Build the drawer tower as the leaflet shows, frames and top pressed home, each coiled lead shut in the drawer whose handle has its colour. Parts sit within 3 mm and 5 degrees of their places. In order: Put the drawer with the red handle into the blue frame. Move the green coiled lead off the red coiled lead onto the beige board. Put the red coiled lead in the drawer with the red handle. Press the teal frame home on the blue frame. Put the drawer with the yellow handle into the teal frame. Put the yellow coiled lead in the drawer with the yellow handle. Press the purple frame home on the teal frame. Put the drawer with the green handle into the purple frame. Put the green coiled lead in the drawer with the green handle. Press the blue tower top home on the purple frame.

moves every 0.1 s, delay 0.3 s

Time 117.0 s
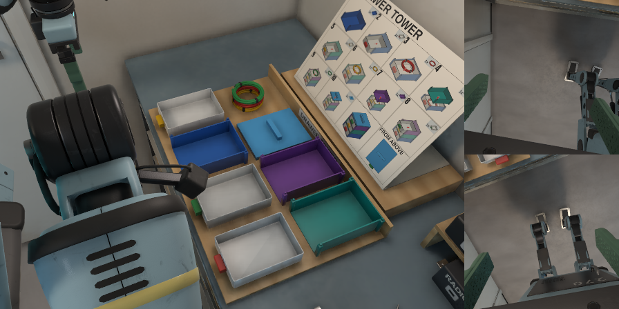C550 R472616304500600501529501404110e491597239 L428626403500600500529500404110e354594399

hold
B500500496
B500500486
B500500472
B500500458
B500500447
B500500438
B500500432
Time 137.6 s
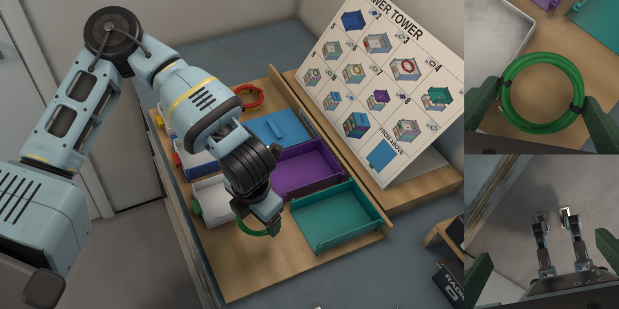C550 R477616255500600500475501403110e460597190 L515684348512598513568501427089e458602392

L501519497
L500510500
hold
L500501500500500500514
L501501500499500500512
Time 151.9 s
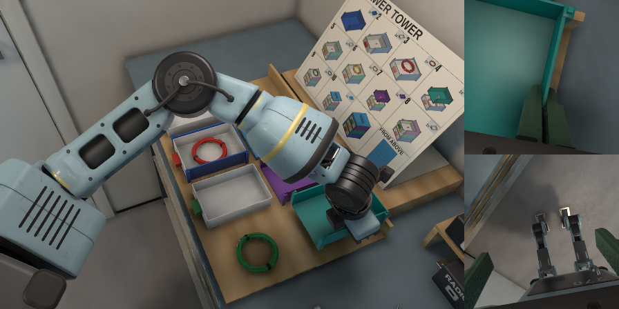C550 R477616255500600501475501403110e460597190 L564683348524597510538500408003e483605370

hold
hold
hold
L491494505
L481488512
L468486521
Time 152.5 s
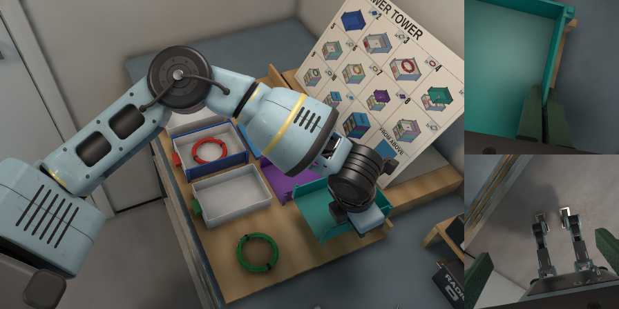C550 R477616255500600501475501403110e460597190 L564680348524597510538500408003e483604370

L457489528
L452492530e455504540
L453495528
L462497522
L473499516e474522523
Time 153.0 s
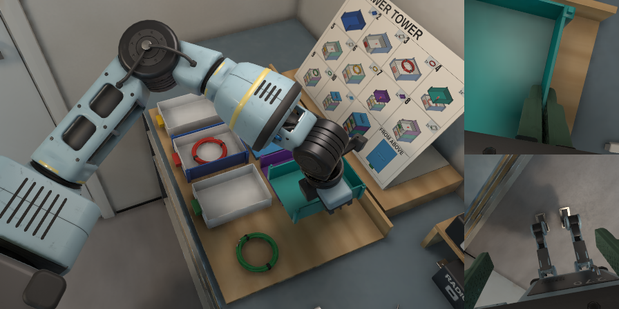C550 R477616255500600501475501403110e460597189 L546674360525596510538500408003e465603388

L480499514e480523518
L480499514e482526516
L480498513e480519513
L480498513e479504508
L479499513e476486503
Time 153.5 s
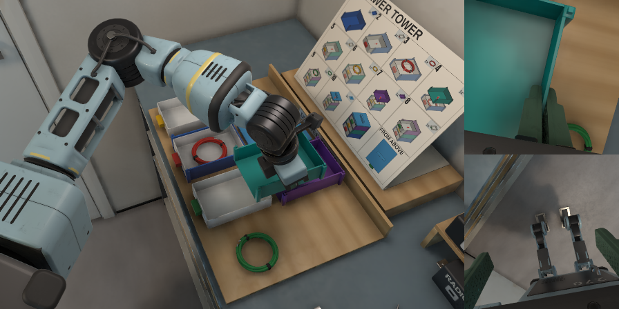C550 R477616255500600501475501403110e460597189 L529673371524597510538500408003e449616402

L478499514501500501500e473474499
L478499514e474475497
L475499516
L465500523
L455501529
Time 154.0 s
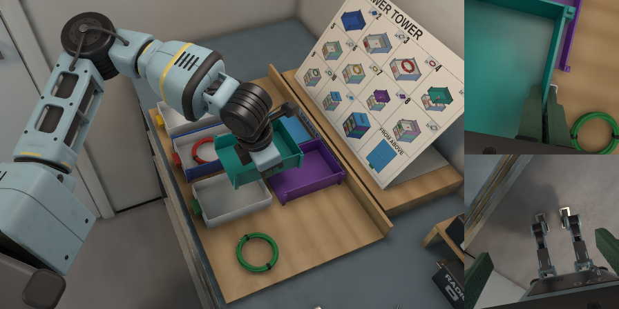C550 R477616255500600501475501403110e460597189 L519673378524597510538501407003e436610403

L454503529
L461507525
L472511518
L483513510
L493512504
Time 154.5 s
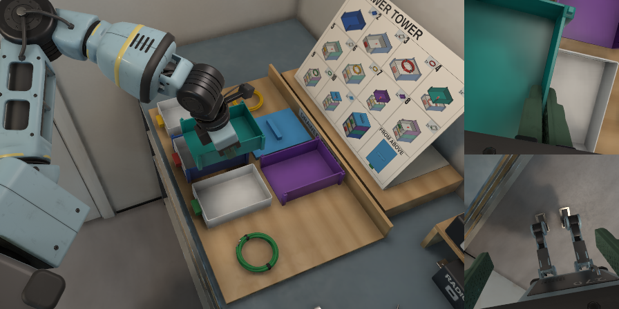C550 R477616255500600501475501403110e460597189 L496675393524597510538500408003e412600400

L498509501
hold
L500501500
hold
hold
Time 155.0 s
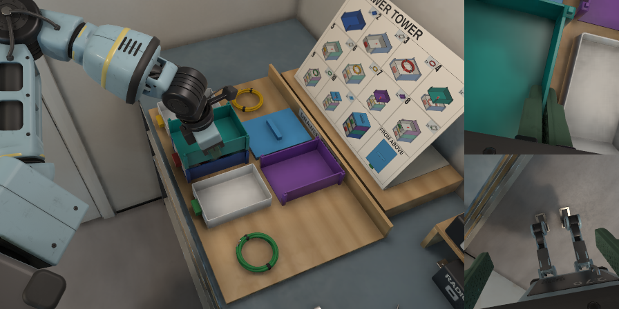C550 R477616255500600501475501403110e460597189 L493680395523597510538501407003e409599399

L500501500
L500503500
L500504500
L500504500
L500504500
L500505500
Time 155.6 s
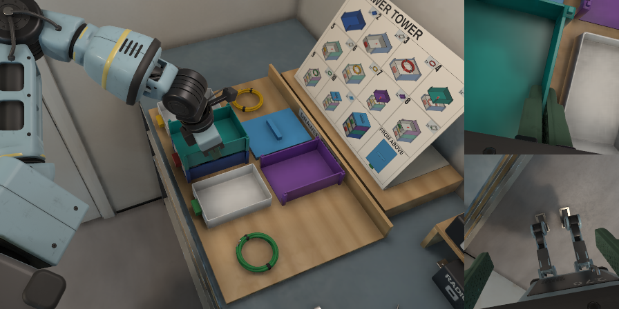C550 R477616255500600501475501403110e460597189 L493682395523597510538501408003e409600400

L500504500
hold
hold
hold
L500502500
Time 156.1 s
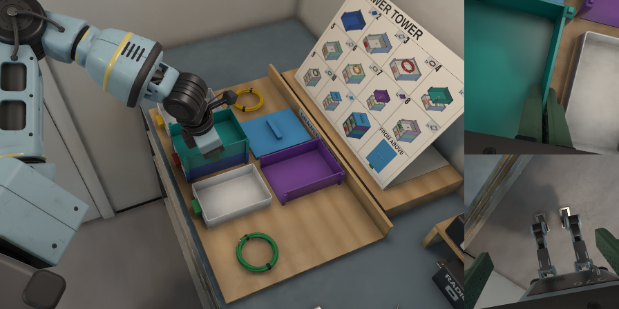C550 R477616255500600501475501403110e460597189 L493683395524597510538501408003e410600400

L500503500
L500504500
hold
L500502500
L500500500
L500497500
L500495500
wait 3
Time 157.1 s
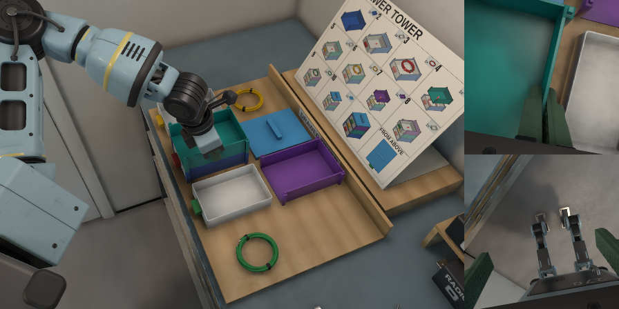C550 R477616255500600501475501403110e460597189 L493682395523597510538500408003e410600400

L500500500
L500502500
L500502500
L500501500500500500515
hold
hold
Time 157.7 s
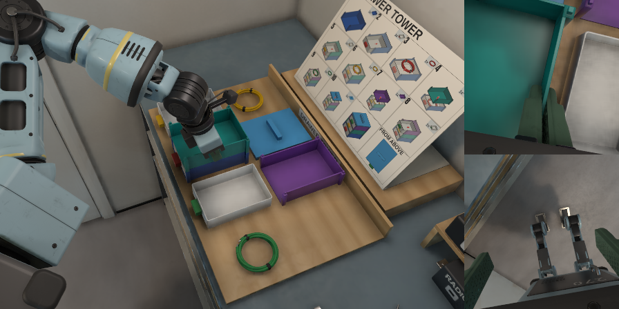C550 R477616255500600501475501403110e460597189 L493683395524597510538500408003e410600400

hold
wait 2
L500487500
L499475501
L496472505500500501500
L491474513499500503500
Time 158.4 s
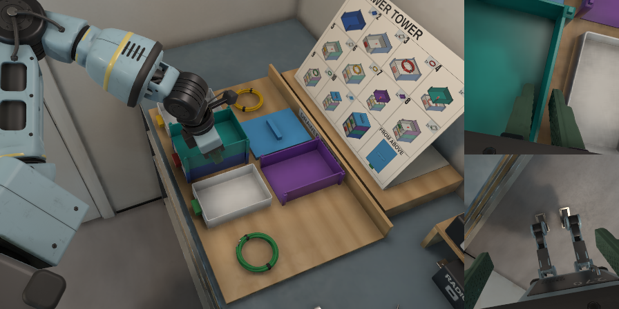C550 R477616255500600501475501403110e460597189 L493681395524597510538500407018e409599399

L482479528498500505500
L473483543497500507540
L468490551496500508540
L467498553496500508540
L468508552497500508529
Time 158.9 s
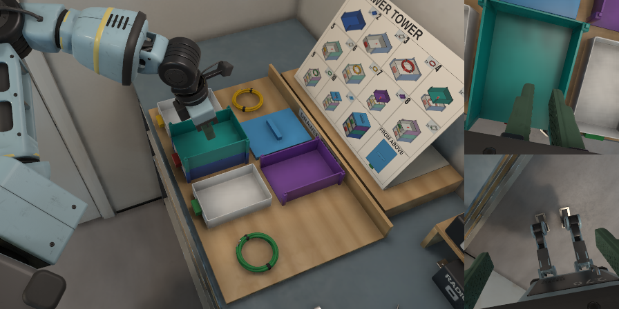C550 R477616255500600501475501403110e460597189 L484667410515599507538501407030e401598397

L469516550497499507500
L475526540498499507500
L482533527499500506500
L491530514
L497521506
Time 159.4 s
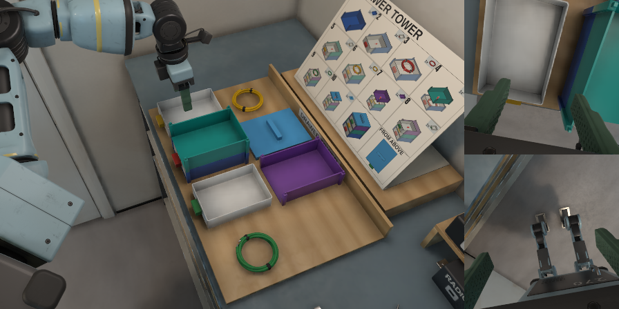C550 R477616255500600501475501403110e460597189 L469675435502600500538500408066e400603399

L499510502
L500503501
hold
hold
L500507500500500501500
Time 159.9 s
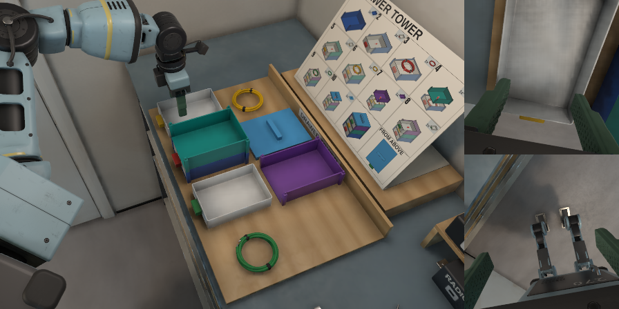C550 R477616255500600501475501403110e460597189 L467683438500600501538500408066e402606401

L500514500
L500517500
L500515499
L500512499
L500509500500500500540
L500504500499500500540
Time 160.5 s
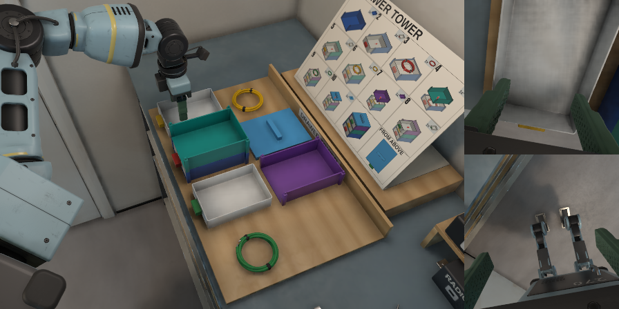C550 R477616255500600501475501403110e460597189 L467689438499600501538501408066e404608403

L500500500500500500537
L500498500
L500497500
L500492500
L500485500
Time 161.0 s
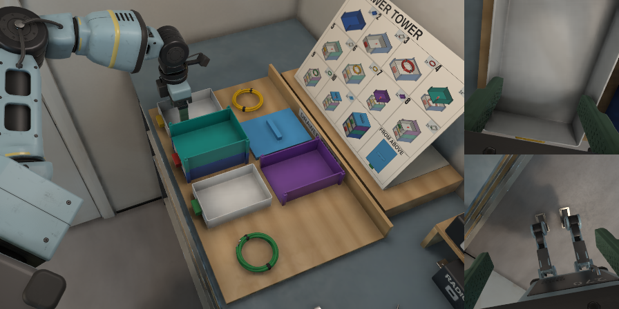C550 R477616255500600501475501403110e460597189 L467692438499600500538501408081e404609403

L500478500
L500475500
L500478500
L500484500
L500491500
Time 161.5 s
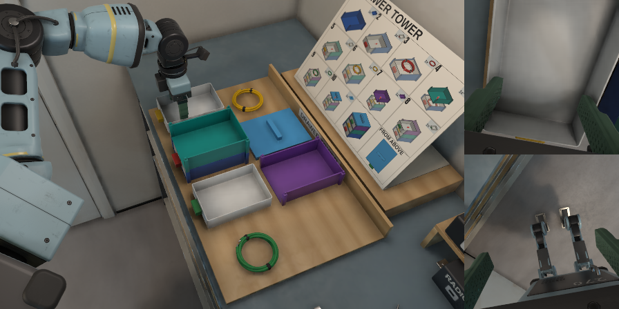C550 R477616255500600501475501403110e460597189 L467684438499600501538501408081e403606401

hold
hold
hold
hold
hold
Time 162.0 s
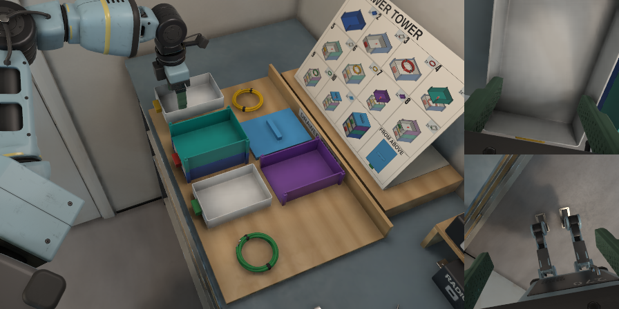C550 R477616255500600501475501403110e460597189 L467678438499600501538501408081e402605401

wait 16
L500487500
L501473497
L504463488
L509460476502500501500
L515468462503500501500
L520479452503500501500
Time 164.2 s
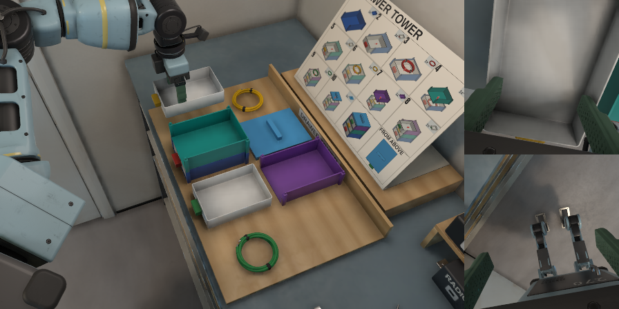C550 R477616255500600501475501403110e460597190 L468668436500600501538501408081e401601399

L521492450503500502500
L520502451503501502500e509499502
L516511462502501501500e508511510
L511516476501500500500e507510508
L505517489
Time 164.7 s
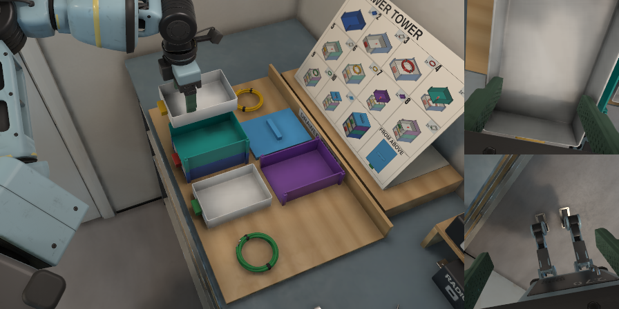C550 R477616255500600501475501403110e460597190 L477659411496600508538508408081e404594395

L501514496
L500508499
hold
hold
hold
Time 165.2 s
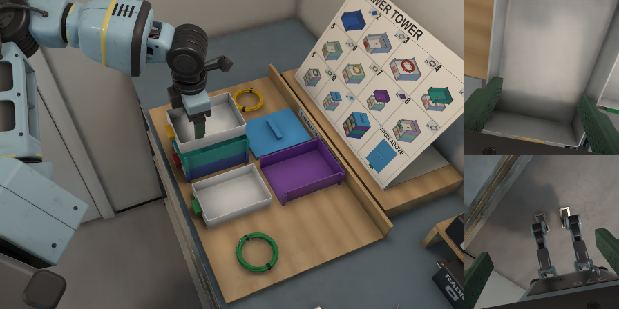C550 R477616255500600501475501403110e460597190 L480666404496600509538509408081e406597397

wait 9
L500503500
L500506501
L500508501
L500508500
L501505499
